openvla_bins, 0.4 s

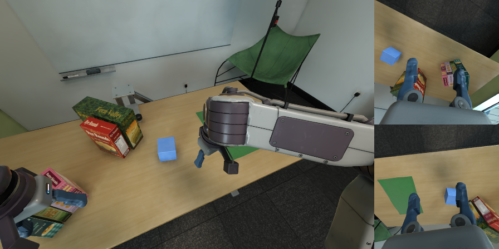R 68 93 428, 0 66 75, -85 39 -35, 72. L -242 162 263, 0 66 75, -85 39 -35, 72. Base. Head -32 49. Camera 1437, 0 -66 -75

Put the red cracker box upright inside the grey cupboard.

128 128 128 128 128 128 255 128 128 128 128 128 128 255 152 160 167 128 128
